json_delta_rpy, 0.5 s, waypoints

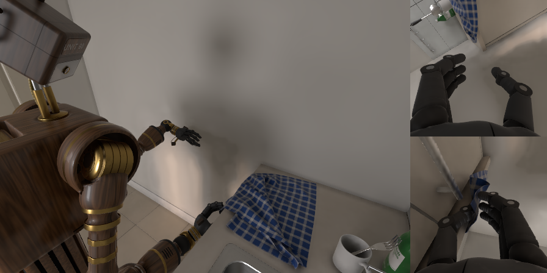R 434 -394 856, 90 -30 31, 27 96 12, 1, tips 0 -11 145, 23 8 147, 0 8 147, -23 8 147. L 665 -77 1007, 13 -95 -28, 48 30 -82, 49, tips 0 34 145, 23 -33 147, 0 -32 147, -23 -33 147. Camera -137 -731 1569, 72 53 -45, 59 -81 -2

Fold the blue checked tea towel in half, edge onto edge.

{"right": {"position": {"x": 0.2, "y": -0.9, "z": 0.2}, "rotation": {"roll": -0.1, "pitch": 0.2, "yaw": -0.6}, "grip": 0.00, "thumb": {"thumb_x": 0.0, "thumb_y": 6.8, "thumb_z": -0.8}, "index": {"index_x": 0.0, "index_y": -6.1, "index_z": -0.8}, "middle": {"middle_x": 0.0, "middle_y": -6.4, "middle_z": -0.5}, "ring": {"ring_x": 0.0, "ring_y": -7.1, "ring_z": -0.9}}, "left": {"position": {"x": -0.2, "y": -0.1, "z": -0.4}, "thumb": {"thumb_x": 0.0, "thumb_y": 0.0, "thumb_z": 0.1}, "index": {"index_x": 0.0, "index_y": -0.1, "index_z": 0.0}, "middle": {"middle_x": 0.0, "middle_y": -0.3, "middle_z": 0.0}, "ring": {"ring_x": 0.0, "ring_y": -0.2, "ring_z": 0.0}}}
